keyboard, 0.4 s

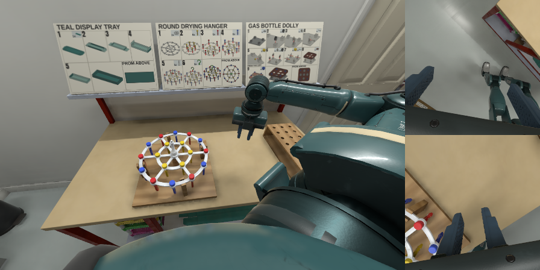R 170 371 411, 4 99 10, 95 0 -31, 28. L -545 251 -27, 0 100 0, 79 0 61, 110. Base. Head -37 42. Camera 1413, 0 67 75, 100 0 0

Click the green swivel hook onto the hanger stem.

R> d65 r2 s5 i2 q17
